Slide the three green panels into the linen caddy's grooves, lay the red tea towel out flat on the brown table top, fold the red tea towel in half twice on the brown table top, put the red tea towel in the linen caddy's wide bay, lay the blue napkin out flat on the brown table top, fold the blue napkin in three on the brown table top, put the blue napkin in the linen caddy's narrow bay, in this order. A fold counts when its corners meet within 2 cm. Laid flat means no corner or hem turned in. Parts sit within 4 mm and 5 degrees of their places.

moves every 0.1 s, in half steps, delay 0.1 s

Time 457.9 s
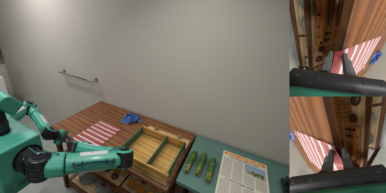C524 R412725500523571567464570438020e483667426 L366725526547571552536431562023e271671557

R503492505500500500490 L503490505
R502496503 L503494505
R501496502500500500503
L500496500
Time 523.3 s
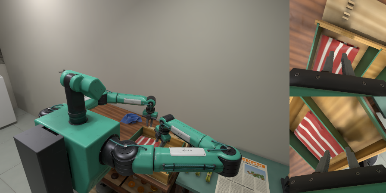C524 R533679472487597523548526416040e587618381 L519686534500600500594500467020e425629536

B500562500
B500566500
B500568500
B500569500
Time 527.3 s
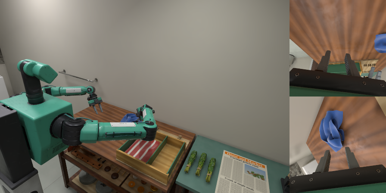C524 R496697583462570561536572440038e513643457 L412687576541585466574491567037e297646582

R514530561515500506495 L458498508484470495503
R511524549512500505500 L462498506485474494500
R509518536509500504500 L468498504488478495500
R504512523506500503505 L478498501491484496500
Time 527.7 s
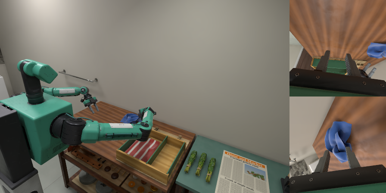C524 R499704596459561567532579448041e506653468 L403687578552579467557497582040e283647578

R501506513 L487498501495490498500
R500502504 L493498499497496499500
hold
hold
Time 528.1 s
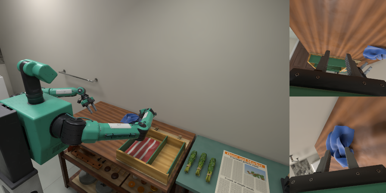C524 R500707600458559569531581450036e502656473 L400686578556576467550500586040e278647576

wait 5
R501496497 L501498497
hold
R501496497
hold
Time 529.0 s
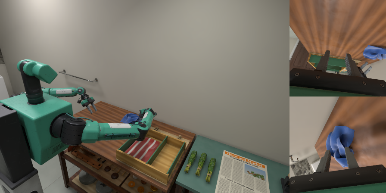C524 R500706600458559569531581450036e502656473 L400686578556576467550500586040e278648576

hold
R499500498
R498502501
R495508503
R493512504
R491516505
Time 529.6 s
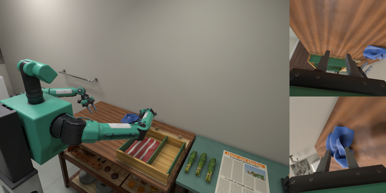C524 R500707601458559569531581450036e501657473 L400686578556576467550500586040e278648576

R492516507
R493516508
R492516509
R488514511
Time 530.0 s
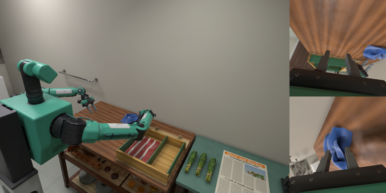C524 R499711603458559569531581450036e499659476 L400686578556576467550500586040e278648576

R486510512
R486504515
R487500517
R487498517
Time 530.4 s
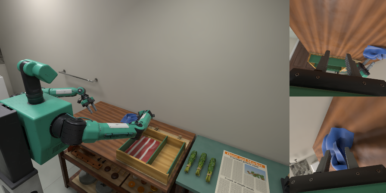C524 R496714606458559569531581450036e495660480 L400686578556576467550500586040e278648576

R487498517
R490500515
R489500513 L501498497
R492498507
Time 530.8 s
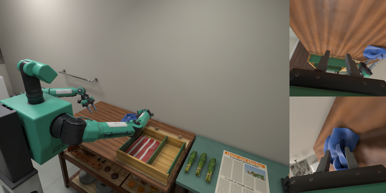C524 R494715610458559569531581450036e492660485 L400686578556576467550500586040e278648576

R493496504
R497498499
hold
hold
